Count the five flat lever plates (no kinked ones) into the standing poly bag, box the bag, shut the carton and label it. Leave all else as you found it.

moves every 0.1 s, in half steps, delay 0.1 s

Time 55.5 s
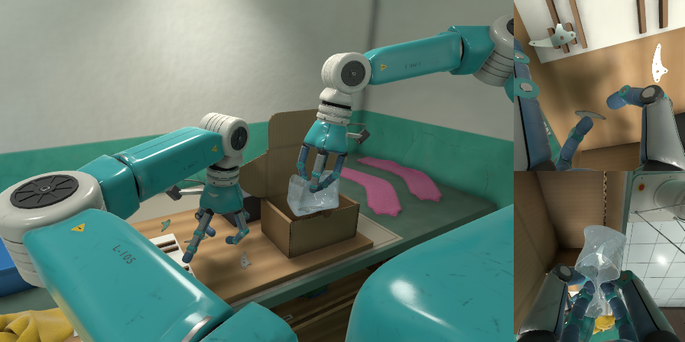C521 R532566391480598493469487406007t500488621i504500621m500509623r490500624e614505398 L486592382494600498410495544027t500520611i596500608m500480611r405500610e452547321

L542516497504442494500
L534524497504452494500
L522530498502470496500
L514532499
L506520500
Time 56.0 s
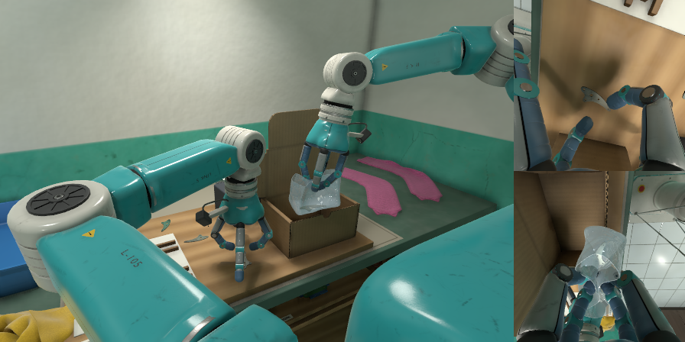C521 R532566391481598493469487406007t500488621i504500621m500509623r490500624e615505398 L496598381500600500400500498027t500520611i596500608m500480611r405500610e453551323

L502504500
hold
hold
L500512500
L498524500
L498516500
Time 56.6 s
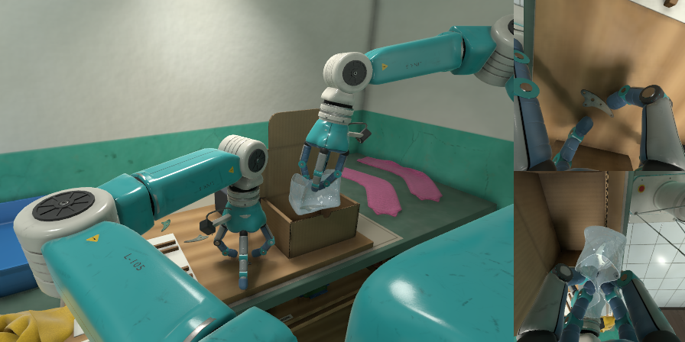C521 R532566391481598493469487406007t500488621i504500621m500509623r490500624e615505398 L497602382500600500400500498027t500520611i596500608m500480611r405500610e453553324

L500504500
hold
hold
Lt500497501m500503501r499500499
Lt500496501m500504501
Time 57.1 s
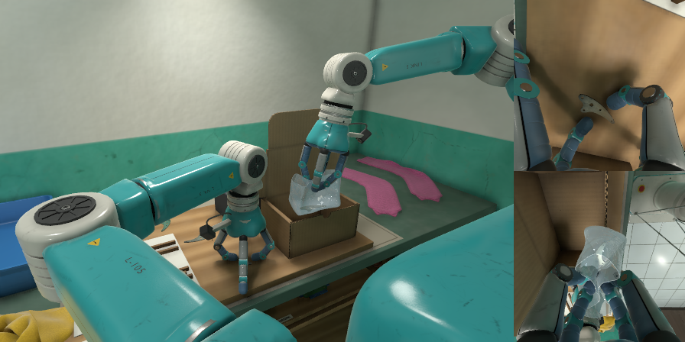C521 R532566391481598493469487406007t500488621i504500621m500509623r490500624e615505398 L496604382500600500400500498027t500520610i596500608m500480610r405500610e453554324

hold
Lt500496500m500505500
Lt500496500m500505500
Lm500505500
Lt500497500m500504500
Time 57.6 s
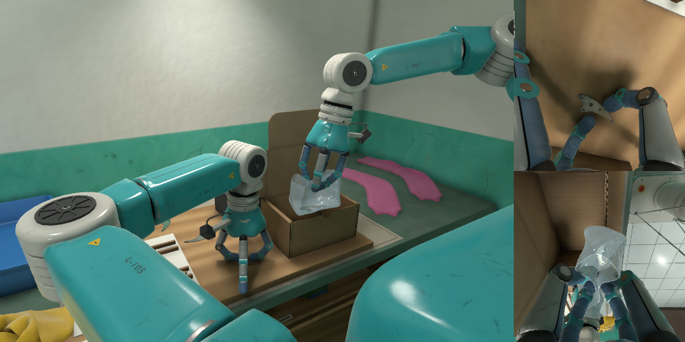C521 R532566391481598493469487406007t500488621i504500621m500509623r490500624e615505398 L496604382500600500400500498017t500515611i596500608m500485611r406500610e453554324

Lt500496501m500504501
Lm500504501
Lt500496501m500504501
Lt500496500m500505500
Lt500495500m500505500
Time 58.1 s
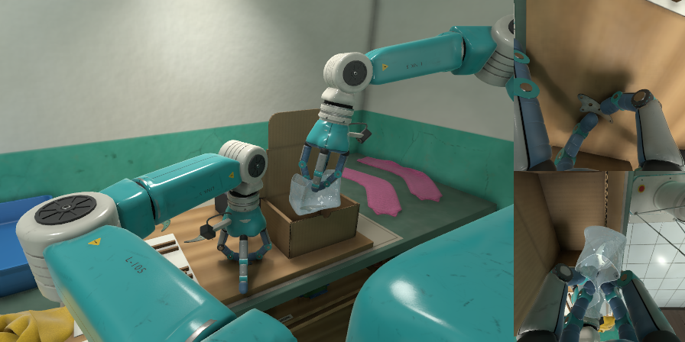C521 R532566391480598493469487406007t500488621i504500621m500509623r490500624e615505398 L497604382500600500400500498009t500510611i596500608m500488611r406500610e453554324

Lt500499499m500502499
L498504498t500497497i498500502m500505496r500500499
L498494498i495500504m500506496r503500502
L498480496i493500505r504500503
L496464496i495500504r504500503
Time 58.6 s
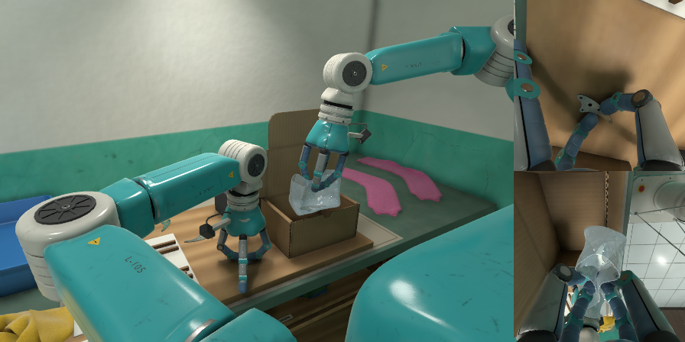C521 R532566391481598493469487406007t500488621i504500621m500509623r490500624e615505398 L496603382500600500400500498008t500510611i593500611m500488611r409500613e453554324

R500496496 L493458492i495500504
R487496493 L483456487500506500500i494500504r501500500
R471496486 L468454480500510500500
R452496476 L456450473500512500500
R440494470 L447446468500514500500i496500503
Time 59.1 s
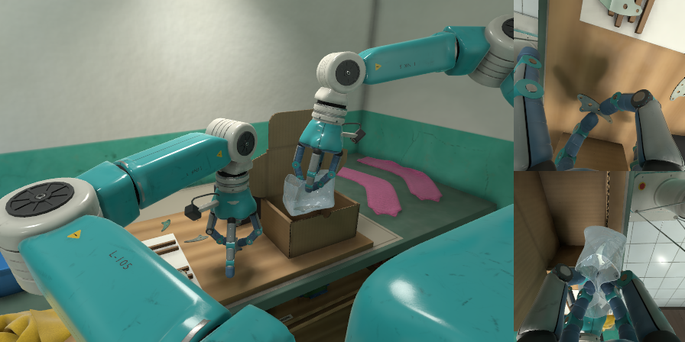C521 R528566389481598493469487406007t500488621i504500621m500509623r490500624e611505397 L491592379500600500400500503008t500510611i585500617m500488611r417500619e451548320

R431494465 L435446463500516500500i495500503
R425496464 L427452459500518500500i497500502
R423498464 L427462457500518500500i499500500
R427502465 L433472459500514500500
R438518471 L445480468500510500500i499500500
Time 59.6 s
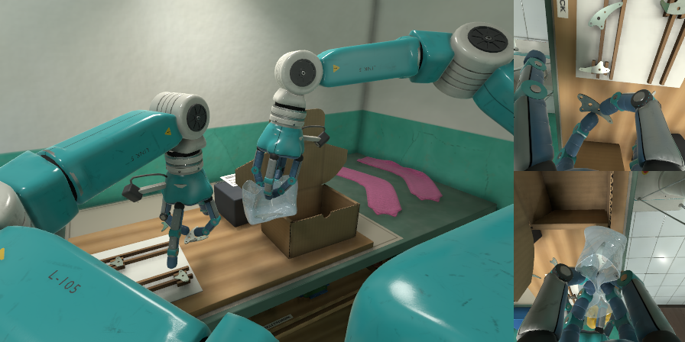C521 R508565380481598493469487406007t500488621i504500621m500509623r490500624e592509388 L472580368500600500402500518008t500510611i581500620m500489611r418500619e443543305

R448538476 L462484477498508502500
R467558488 L481490487498506502500
R486570497
R494566498
R496554496e491534515
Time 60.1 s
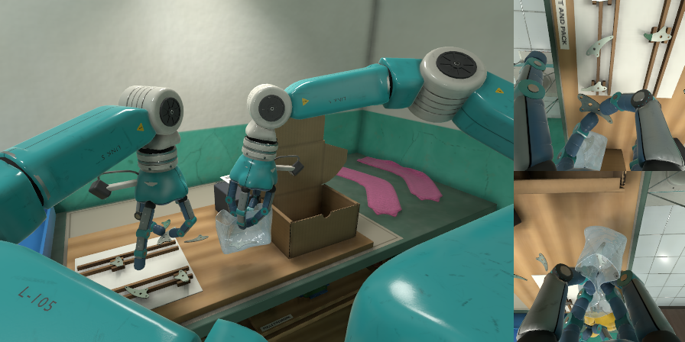C521 R497580376481598493469487406007t500488621i504500621m500509623r490500624e580518384 L465578364500600500403500524008t500510611i580500620m500489611r418500619e440542298

R498542496e495530514 L500496498
R500532498e497520508
R500526500e496518506
R500522498e497520508
R500512498
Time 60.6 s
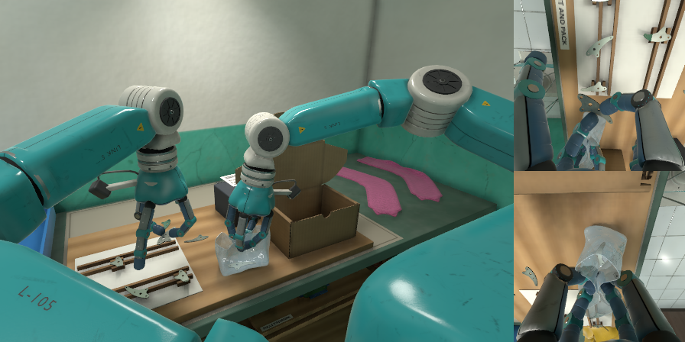C521 R497591376481598493469487406007t500488621i504500621m500509623r490500624e578525386 L465578364499600500403500524008t500510611i580500620m500489611r418500619e440541298

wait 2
Rt500504498i491500495m500485492
Rt500493501i504500500m500499498r502500498
Rt500472504i532500505m500527503r474500503
Rt500458502i544500503m500541501r460500501
Rt500465500i544500500m500544499r458500499
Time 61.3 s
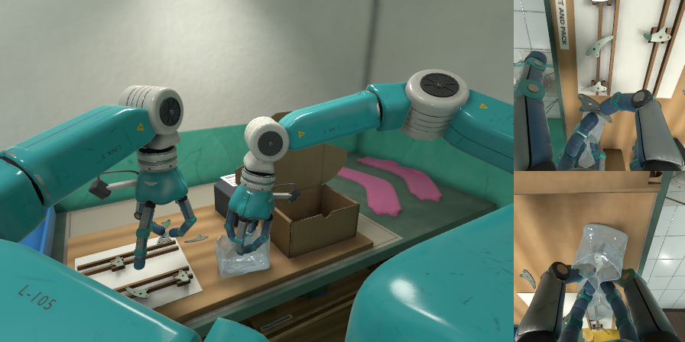C521 R497592376481598493469487406035t500471624i519500625m500520625r480500625e578527387 L465578364499600500403500524008t500510611i580500620m500489611r418500619e440541298

Rt500480498i530500497r471500497
Rr485500497
Ri507500499
hold
hold
